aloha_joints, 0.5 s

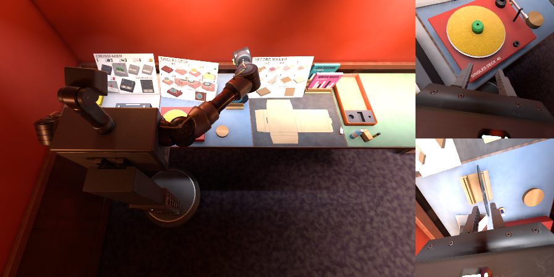R joints 96 51 -123 64 -64 15 15, 563 -552 218, 3 0 -100, -100 -1 -3, 25. L joints 42 11 -104 128 -35 -88 -76, 262 -53 139, 46 -45 -76, -71 -71 -1, 52. Torso joints 935. Base. Camera -271 -370 1273, 41 1 -91, 1 -100 -1
[0.736, 0.187, -1.818, 2.231, -0.609, -1.542, -1.332, 0.47, 1.681, 0.884, -2.146, 1.112, -1.124, 0.270, 0.269, 0.23, 0.935, 0.000, 0.000, 0.000]

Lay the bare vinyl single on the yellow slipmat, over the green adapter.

[0.736, 0.186, -1.818, 2.231, -0.609, -1.543, -1.331, 0.47, 1.574, 0.855, -2.136, 1.041, -1.042, 0.270, 0.258, 0.23, 0.936, 0.000, 0.000, 0.000]
